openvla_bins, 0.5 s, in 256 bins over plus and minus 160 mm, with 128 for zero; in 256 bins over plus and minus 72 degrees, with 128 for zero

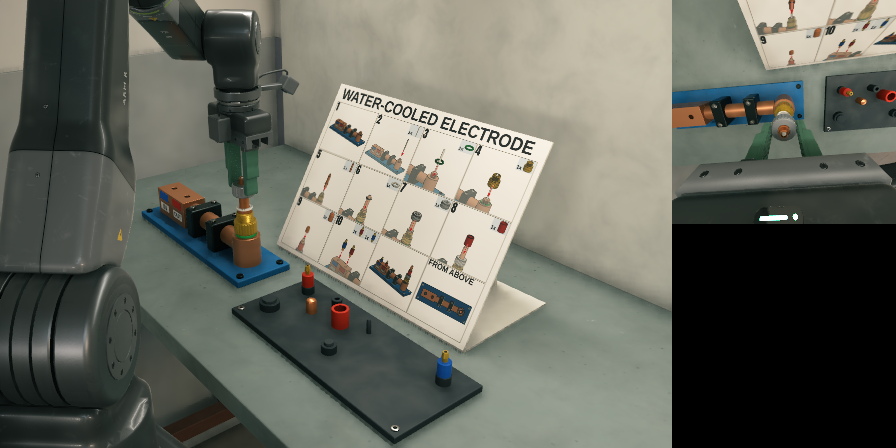R -146 -64 1093, 0 91 42, 63 33 -70, 35. Base. Camera 555, 0 -91 -42

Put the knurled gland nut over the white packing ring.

128 151 139 128 128 128 0 128 128 128
